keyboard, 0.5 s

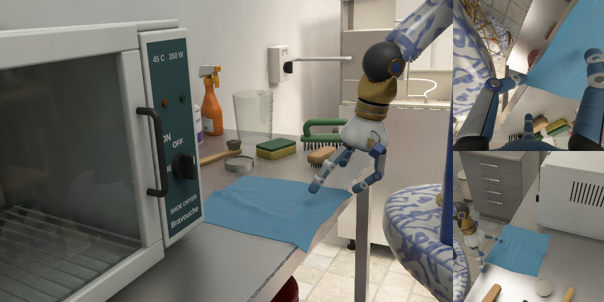R 231 350 844, -19 98 11, -82 -22 53, 120, tips 0 -11 146, 84 48 139, -84 49 139. Camera 374, -2 30 96, 100 7 0

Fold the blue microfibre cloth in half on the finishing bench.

> a3 f28 w1 i4 j5 x1
